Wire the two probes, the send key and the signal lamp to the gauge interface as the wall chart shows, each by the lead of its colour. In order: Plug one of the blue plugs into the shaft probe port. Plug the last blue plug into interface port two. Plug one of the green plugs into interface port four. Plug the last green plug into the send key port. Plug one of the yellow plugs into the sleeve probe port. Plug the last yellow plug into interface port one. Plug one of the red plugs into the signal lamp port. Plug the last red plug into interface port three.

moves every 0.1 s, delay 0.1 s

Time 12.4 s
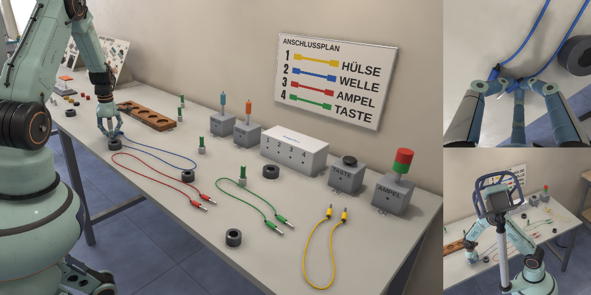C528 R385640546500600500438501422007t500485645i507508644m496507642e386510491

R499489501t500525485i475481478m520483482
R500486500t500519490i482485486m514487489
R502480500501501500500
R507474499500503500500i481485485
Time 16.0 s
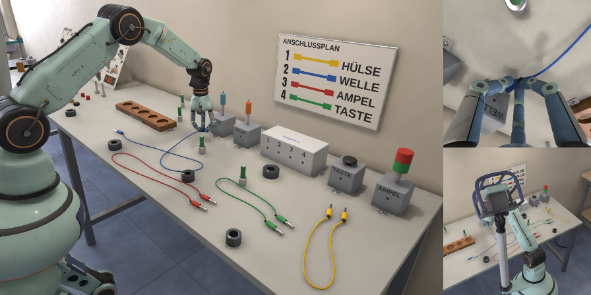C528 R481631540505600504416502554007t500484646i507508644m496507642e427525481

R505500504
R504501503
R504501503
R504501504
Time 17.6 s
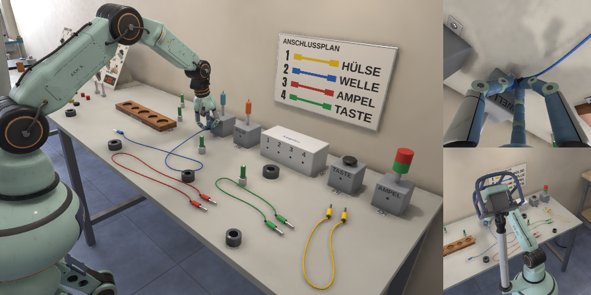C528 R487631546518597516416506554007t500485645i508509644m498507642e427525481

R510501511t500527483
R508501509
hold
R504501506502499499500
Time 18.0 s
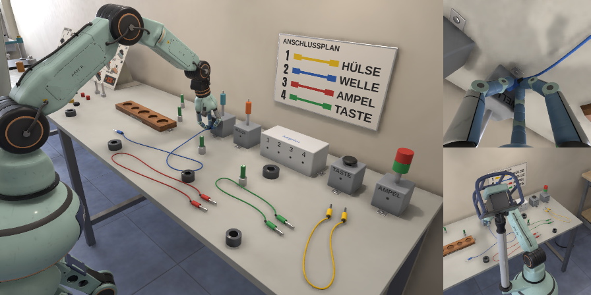C528 R488631547520597517416507554007t500485645i508509644m498508642e427526482

hold
hold
R501500502500500500500i472480475m522483479
R498500498t500520489i479484483m515487486
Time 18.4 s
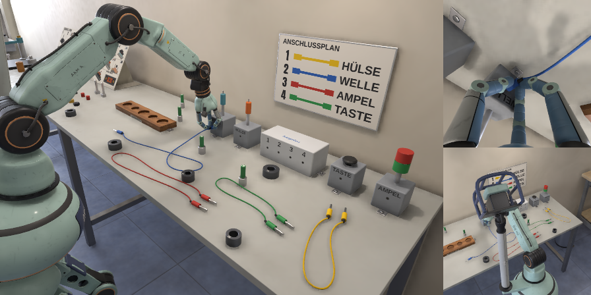C528 R488631547520596518416507554007t500485645i508508644m497507643e427525481

R497499497t500506497i496494496m500497498
R496497496t500495501i510502502m487504504
R494493496t500493501i512503502m486505504
R493489496t500493501i515504503m487504503
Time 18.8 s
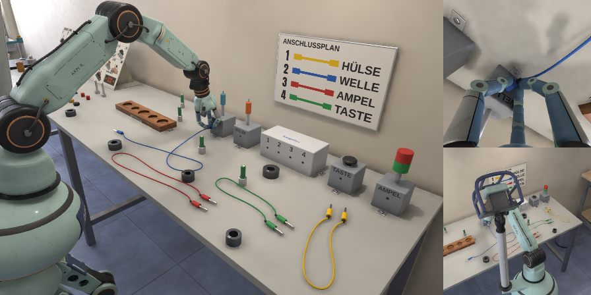C528 R487630547520596518416507554012t500482646i509508644m491508644e426523480

R491486497i514504503
R486484499i510503502
R472485500499497501500i502501501
R459488502499492501500i498500500
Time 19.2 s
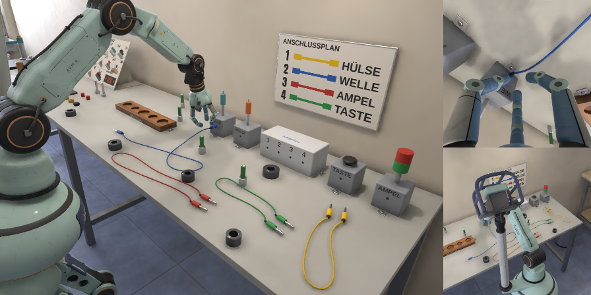C528 R482624546520596518416507554032t500476647i524512647m481511646e423518478

R450494502498484502500i496499499m499500500
R445499503496477503500
R444501505495473503500
R443502506495471503500
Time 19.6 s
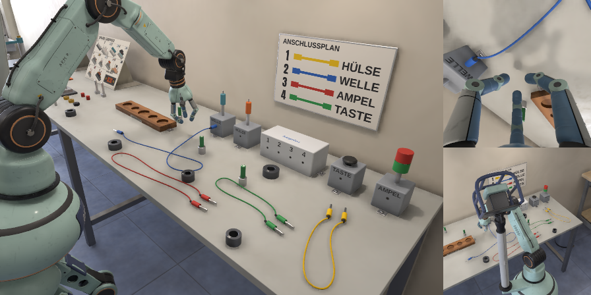C528 R456622548511598518403506523031t500476647i520512646m480511646e412509477

R445503505495470503500
R448504505495470502500
R449504506494471501500
R449505506494471501500
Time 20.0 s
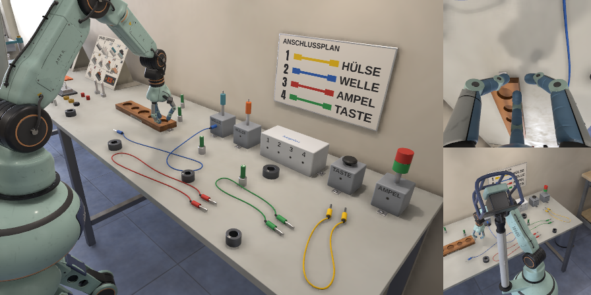C528 R435623550502599514401504483031t500476647i520512646m480511646e406508479

R447504506495470500500
R445502507495471499500
R445501507495471499500
R446501506495473499500
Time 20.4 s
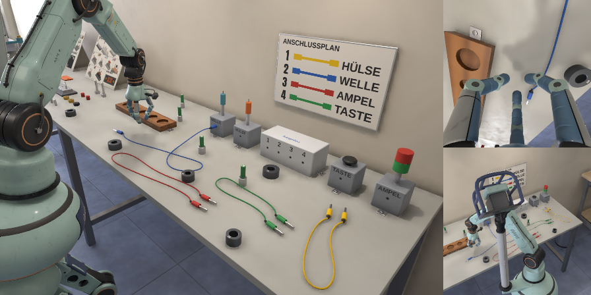C528 R408625554499600504422502438031t500476647i520512646m480511646e395508485

R450502505496479499500
R456504504498486499500
R470508503499493500500
R483511502500497500500
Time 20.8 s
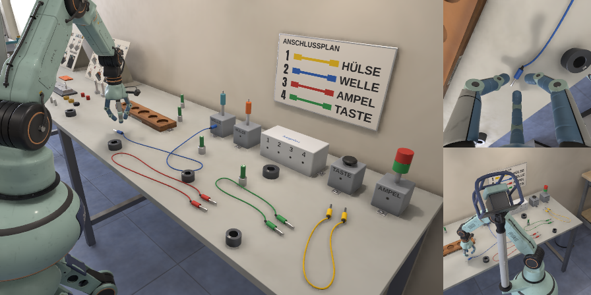C528 R391626556500600500438500421031t500476647i520512646m480511646e388508488

R493512501
R498510500
R500506499
hold
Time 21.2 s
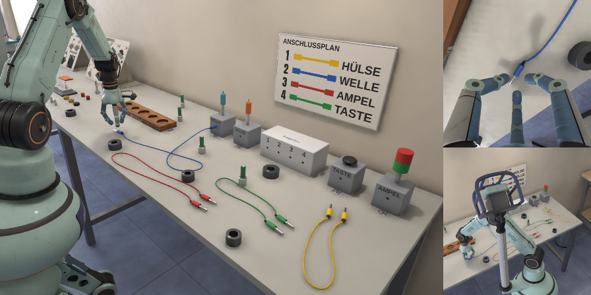C528 R388631557500600500439500421031t500476647i520512646m480511646e386511491

hold
hold
R506510495500501501500
R510519491
R507519493500501500500
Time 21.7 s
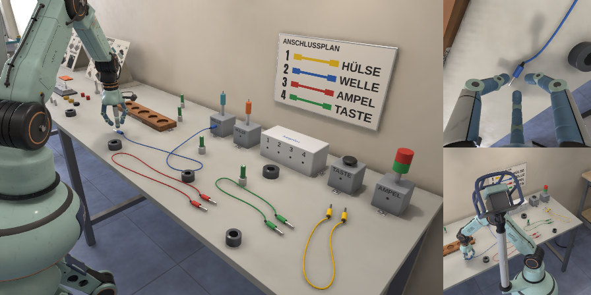C528 R390634555500600500439500421031t500476647i520512646m480511646e388512492

R502514498
R500510500
R499508501t500506499i496498500m504498500
R500506500
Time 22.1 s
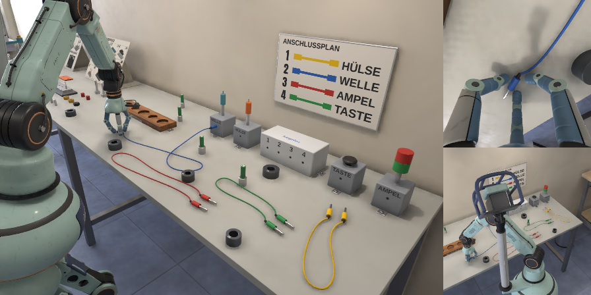C528 R391639554500600500438500421031t500476647i520512646m480511646e389514494

R500504500t500505500i496498500
R500505500t500504500i497498500m504498500
Rt500504501i497498501
R500506500t500499500i497498500m499500500
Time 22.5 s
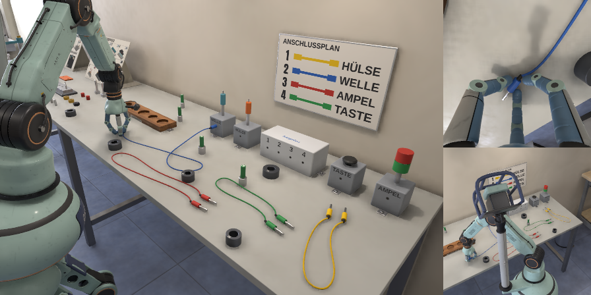C528 R391640554500600501438500421020t500483646i516510646m484510646e389514494

R499507500i497498500
Ri496497500
R500507500i499500501
R500507500t500509496i489494494m512493494
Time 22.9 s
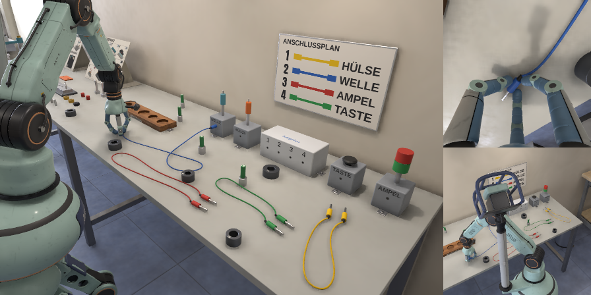C528 R391640554500600501438501421019t500482646i514508646m484509646e389514494

Rt500520490i477487484m524486485
Rt500527484i469482474m532481475
Ri473482476m526484479
Rm521484481
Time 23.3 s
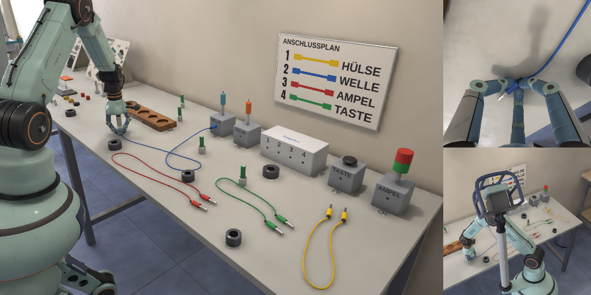C528 R391641554500600501438501421007t500485644i508508643m495507641e389515494

hold
hold
R498502499
R498498500
R500494501500500500500
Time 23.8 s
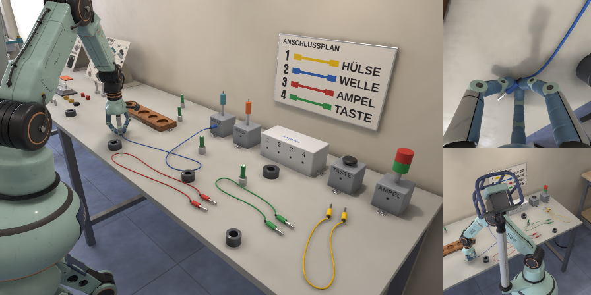C528 R391641554500600501438501421007t500485644i507507643m496507641e389514494

R501490501t500521488i479484482m516486486
R500486500500501501500t500517491i483487487m512488490
R500482500500503501500
R500481500500507500500
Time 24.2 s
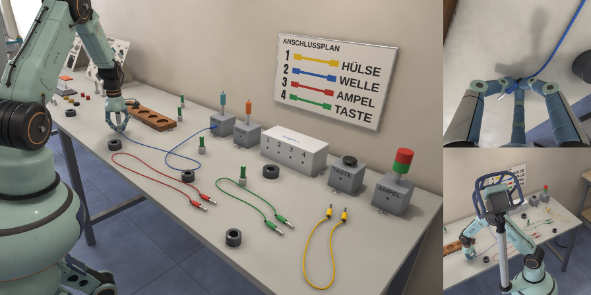C528 R391636555500600501437501422007t500485644i507508643m496507641e388511491

R499481500499511500500
R499480500499513500500
R500479500499514500500
R501479499499513500500
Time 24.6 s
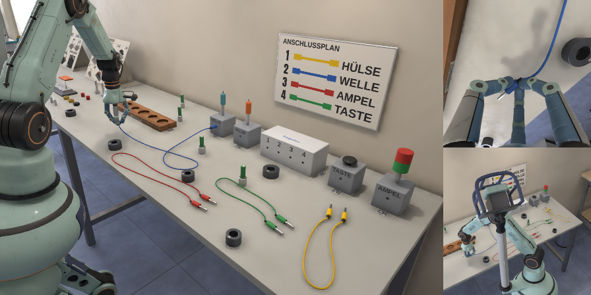C528 R391628555500600501427500432007t500485645i507508643m496507641e388508488

R501479499499510500500
R500481499500505500500
R500485500500502500500
R501492500
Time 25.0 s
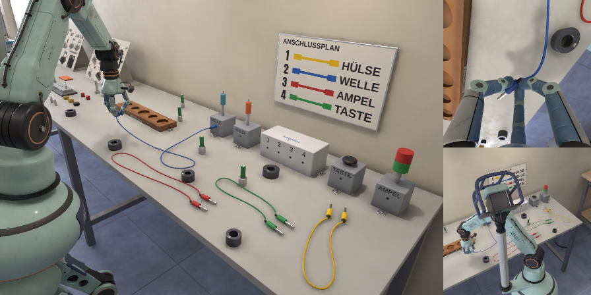C528 R391618554500600500417500444007t500485645i507508643m496507641e387504483

hold
hold
R500500500
hold
B501498500
